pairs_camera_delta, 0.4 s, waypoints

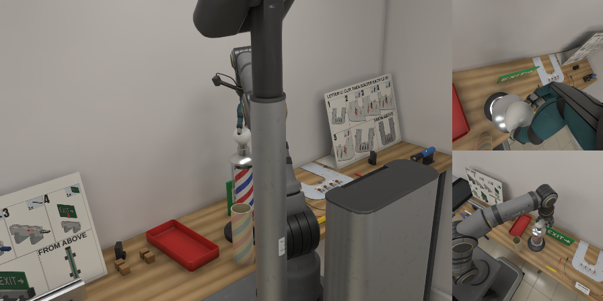R 49 -52 1401, -18 98 -4, 43 12 90, 42, tips 11 11 104, 18 66 105, 2 64 105. Base. Camera 831, -6 -92 -39

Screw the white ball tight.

position x=-1 y=+5 z=-1 rotation rx=+0.3 ry=+17.6 rz=+7.7 grip=-15 thumb thumb_x=+8 thumb_y=+38 thumb_z=-13 index index_x=-1 index_y=-26 index_z=-8 middle middle_x=+1 middle_y=-12 middle_z=-3
